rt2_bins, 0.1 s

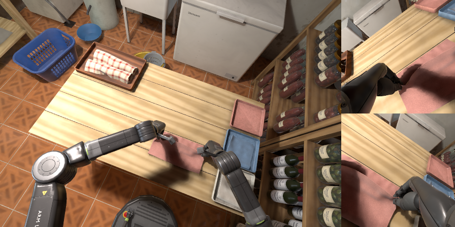R 576 -103 48, -26 14 -96, 97 3 -25, 0, tips 16 42 125, 21 54 127, 4 49 126, -12 47 121, -28 49 109. L 573 133 49, -26 -11 -96, -97 5 26, 0, tips 13 -45 125, 20 -52 126, 3 -50 127, -13 -47 122, -28 -49 110. Base. Camera 377 81 858, 39 5 -92, 35 -93 9

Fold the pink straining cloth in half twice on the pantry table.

0 130 128 127 128 128 128 255 128 128 128 128 128 128 128 128 128 128 128 128 128 128 128 130 128 127 128 128 128 255 128 128 128 128 128 128 128 128 128 128 128 128 128 128 128 128 128 128
